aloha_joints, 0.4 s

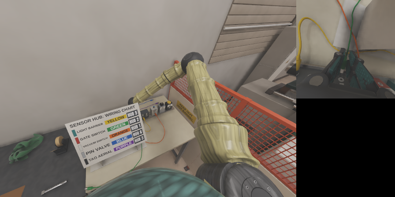R joints 107 32 40 106 -65 -46 52, 646 -137 926, -20 15 -97, 2 99 15, 14. Torso joints 822. Base. Camera 127 -36 1679, 69 -32 -65, -42 -91 0
[1.864, 0.560, 0.695, 1.847, -1.136, -0.805, 0.903, 0.12, 0.822, 0.000, 0.000, 0.000]

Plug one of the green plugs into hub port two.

[1.865, 0.560, 0.695, 1.848, -1.136, -0.805, 0.903, 0.00, 0.822, 0.000, 0.000, 0.000]
